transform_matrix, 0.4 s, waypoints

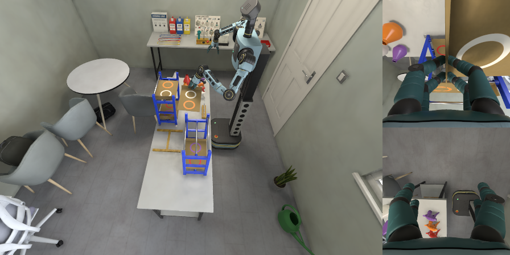R 252 -560 275, 8 -15 -99, -100 0 -8, 112, tips 19 -66 131, 19 66 131, -19 66 131, -19 -66 131. L 489 182 320, 45 -4 -89, 6 100 -2, 0, tips 18 6 130, 19 -7 130, -19 -6 131, -19 7 130. Base. Camera 443 1361 1262, 2 -60 -80, -100 -4 1
right matrix: -0.014 -0.997 0.080 0.252 -0.989 0.002 -0.147 -0.560 0.146 -0.081 -0.986 0.275; gripper: 0.112; thumb: 0.019 -0.066 0.131; index: 0.019 0.066 0.131; middle: -0.019 0.066 0.131; ring: -0.019 -0.066 0.131
left matrix: -0.890 0.060 0.453 0.489 0.046 0.998 -0.043 0.182 -0.455 -0.018 -0.891 0.320; gripper: 0.000; thumb: 0.018 0.006 0.130; index: 0.019 -0.007 0.130; middle: -0.019 -0.006 0.131; ring: -0.019 0.007 0.130
base: 0.000 0.000 0.000

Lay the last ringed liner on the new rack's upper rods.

right matrix: -0.014 -0.997 0.080 0.252 -0.989 0.002 -0.147 -0.560 0.147 -0.082 -0.986 0.276
left matrix: -0.878 0.108 0.466 0.491 0.087 0.994 -0.067 0.286 -0.470 -0.018 -0.882 0.438; thumb: 0.018 -0.013 0.119; index: 0.019 0.022 0.110; middle: -0.019 0.024 0.110; ring: -0.019 -0.023 0.111
